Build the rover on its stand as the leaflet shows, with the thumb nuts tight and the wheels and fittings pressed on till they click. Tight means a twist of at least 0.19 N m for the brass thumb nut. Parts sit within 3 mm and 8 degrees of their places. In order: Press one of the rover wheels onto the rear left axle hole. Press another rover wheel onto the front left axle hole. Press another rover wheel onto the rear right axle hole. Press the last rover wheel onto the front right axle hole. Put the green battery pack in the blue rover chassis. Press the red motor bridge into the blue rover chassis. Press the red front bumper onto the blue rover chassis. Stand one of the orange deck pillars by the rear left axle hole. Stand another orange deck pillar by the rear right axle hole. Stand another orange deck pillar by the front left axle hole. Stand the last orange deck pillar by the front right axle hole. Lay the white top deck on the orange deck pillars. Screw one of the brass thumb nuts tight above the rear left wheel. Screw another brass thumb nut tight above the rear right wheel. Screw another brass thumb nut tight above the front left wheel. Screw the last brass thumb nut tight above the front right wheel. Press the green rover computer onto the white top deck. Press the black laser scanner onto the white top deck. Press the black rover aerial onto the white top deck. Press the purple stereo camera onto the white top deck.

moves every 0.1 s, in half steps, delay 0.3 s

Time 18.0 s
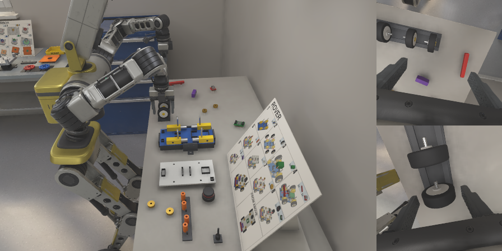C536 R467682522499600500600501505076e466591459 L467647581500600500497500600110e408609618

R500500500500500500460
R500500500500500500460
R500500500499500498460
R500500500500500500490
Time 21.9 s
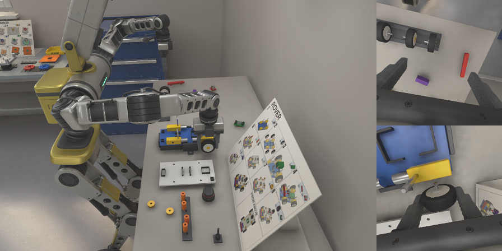C536 R516679455500600500600500504057e469600406 L467647581500600500497500600110e408609618

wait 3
R500500503
R500500510
R501500520
R500500526
R500502528499498498500
R497502531500498500500
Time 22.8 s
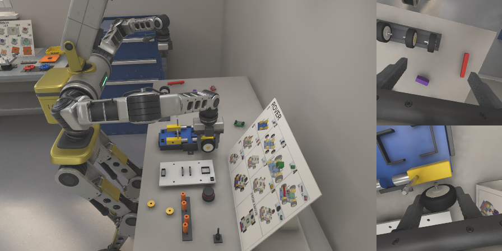C536 R516679457500600500600500504057e469600408 L467647581500600500497500600110e408609618

R498502523
hold
hold
R498504523 L498502504
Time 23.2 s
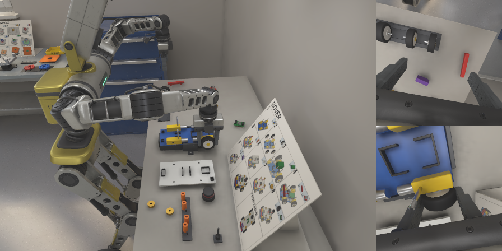C536 R516679460500600498600500504057e470600411 L467647581500600500497500600110e408609618

hold
R498504523
L503502503
R498504520
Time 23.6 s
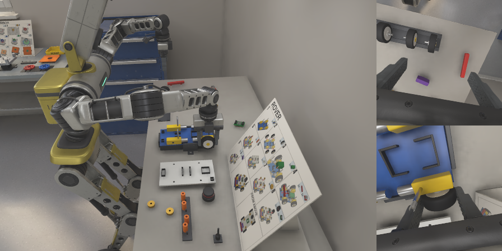C536 R516679461500600498600500504057e470600411 L467647581500600500497500600110e407610618

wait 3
R498504507
R497504497503500500510
R499504496503500500509 L501500502
R499504496
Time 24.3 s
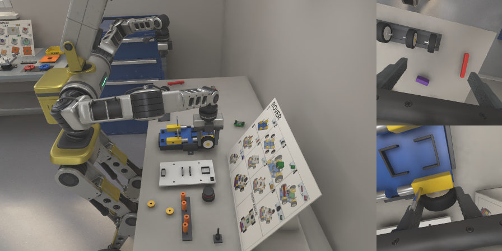C536 R516679461500600499600500505057e470600411 L467647581500600500497500600110e407610618

hold
R500498497 L500506500
R499474496 L500532500
R500444497 L500564500
